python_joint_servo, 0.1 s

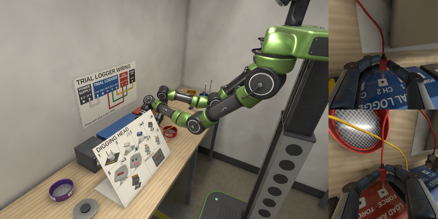R joints -19 33 68 -14 -102 -73, 650 4 62, 7 45 -89, -1 89 45, 10, tips 0 -15 144, 12 12 146, -12 12 146. L joints -13 35 62 -53 -99 -93, 666 210 64, 0 22 -97, 13 97 22, 10, tips 0 14 145, 12 -13 145, -12 -12 146. Torso joints 664. Base. Camera 128 976 766, 39 -79 -47, -89 -46 4
right.servo_j([-0.326, 0.584, 1.186, -0.241, -1.777, -1.268])
right.gripper.move(0.010)
right.move_thumb(0.000, -0.015, 0.144)
right.move_index(0.012, 0.012, 0.146)
right.move_middle(-0.012, 0.012, 0.146)
left.servo_j([-0.222, 0.603, 1.076, -0.931, -1.727, -1.627])
left.gripper.move(0.010)
left.move_thumb(0.000, 0.014, 0.145)
left.move_index(0.012, -0.013, 0.145)
left.move_middle(-0.012, -0.012, 0.146)
torso.move(0.664)
base.move(0.000, 0.000, 0.000)

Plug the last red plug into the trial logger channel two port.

right.servo_j([-0.331, 0.616, 1.137, -0.276, -1.761, -1.275])
right.gripper.move(0.000)
right.move_thumb(0.000, 0.004, 0.137)
right.move_index(0.012, -0.004, 0.139)
right.move_middle(-0.012, -0.002, 0.140)
left.servo_j([-0.240, 0.594, 1.066, -0.984, -1.687, -1.565])
left.gripper.move(0.000)
left.move_thumb(0.000, -0.004, 0.137)
left.move_index(0.012, 0.004, 0.137)
left.move_middle(-0.012, 0.005, 0.138)
